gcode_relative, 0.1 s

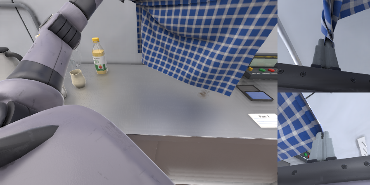R 717 89 445, 88 48 -3, 18 -27 95, 3. L 607 673 444, 79 56 -26, -44 21 -87, 3. Head 47 38. Camera 117 63 422, 54 58 -61, 73 -68 0

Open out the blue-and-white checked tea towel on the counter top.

T1 G91 G1 X0.0 Y0.0 Z0.0 A0.0 B0.0 C0.0 S5.2
T2 G91 G1 X0.0 Y0.0 Z0.0 A0.0 B0.0 C0.0 S5.4
